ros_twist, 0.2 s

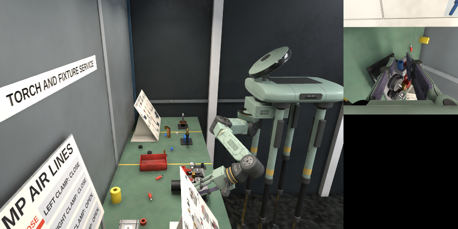R 601 563 95, 77 -20 -61, 61 -3 79, 27. Base. Camera 712 1342 730, 0 -94 -35, -100 0 -1

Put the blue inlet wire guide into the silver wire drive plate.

twist: {linear: {x: -0.090, y: 0.001, z: 0.075}, angular: {x: 0.00, y: 0.00, z: 0.00}}
gripper: {position: 0.054}
cmd_vel: {linear: {x: 0.000, y: 0.000}, angular: {z: 0.00}}
